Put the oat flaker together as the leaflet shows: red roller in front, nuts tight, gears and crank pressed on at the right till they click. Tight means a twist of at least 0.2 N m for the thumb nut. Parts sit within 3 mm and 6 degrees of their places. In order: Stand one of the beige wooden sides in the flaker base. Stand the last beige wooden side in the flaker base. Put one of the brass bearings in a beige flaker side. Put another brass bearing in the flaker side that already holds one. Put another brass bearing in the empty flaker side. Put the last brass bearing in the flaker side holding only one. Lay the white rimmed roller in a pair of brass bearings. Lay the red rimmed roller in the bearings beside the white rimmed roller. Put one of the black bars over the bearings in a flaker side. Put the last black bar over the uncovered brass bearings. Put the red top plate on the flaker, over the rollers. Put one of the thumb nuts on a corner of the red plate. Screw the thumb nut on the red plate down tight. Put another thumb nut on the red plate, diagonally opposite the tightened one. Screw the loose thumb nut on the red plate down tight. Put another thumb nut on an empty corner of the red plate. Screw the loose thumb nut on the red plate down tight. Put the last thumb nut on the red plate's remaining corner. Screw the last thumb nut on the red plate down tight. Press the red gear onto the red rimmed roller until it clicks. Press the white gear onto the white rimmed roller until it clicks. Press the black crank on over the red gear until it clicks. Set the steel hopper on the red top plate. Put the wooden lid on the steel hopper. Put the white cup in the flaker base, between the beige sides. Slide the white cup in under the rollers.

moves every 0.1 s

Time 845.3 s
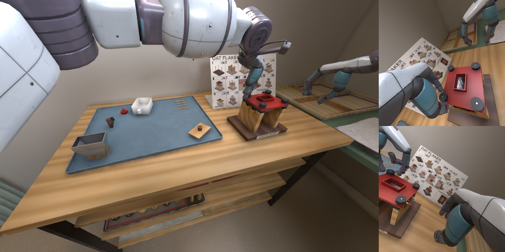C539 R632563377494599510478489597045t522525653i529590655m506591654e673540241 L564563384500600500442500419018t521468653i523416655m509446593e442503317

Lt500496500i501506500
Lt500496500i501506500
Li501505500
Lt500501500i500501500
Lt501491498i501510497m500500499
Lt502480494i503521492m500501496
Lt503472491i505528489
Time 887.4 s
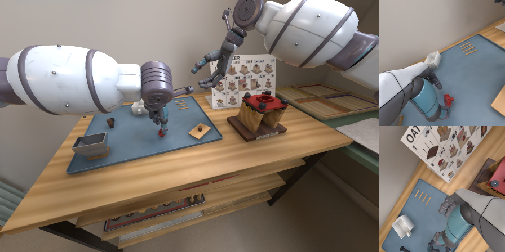C539 R510548391414550491546583531056t521520653i534596654m509596654e625531313 L468590359500600500554500416034t522480653i522405655m508446593e375524296

L500505500
L500506499
L500507500
L500507500
L501506500
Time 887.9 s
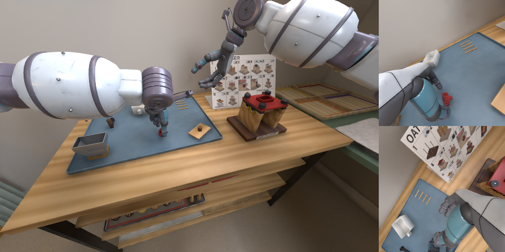C539 R511548391414550491546583531056t521520653i534596654m509596654e625531313 L468593358500600500554500416034t522480653i522405655m508446593e375526296

L501506500e501499501
L500506500
L500506500
L500503501
L500504500
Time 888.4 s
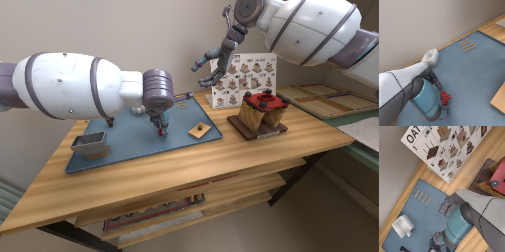C539 R511546391414550491546583531056t521520653i534596654m509596654e625530313 L468594358501600500554500416034t522480653i522405655m508446593e375525296

hold
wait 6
Lt500497500i500503500
L500501500t500498500i500502500
Lt500494500i500505500m500500498
Lt500498500i500502500m500501500
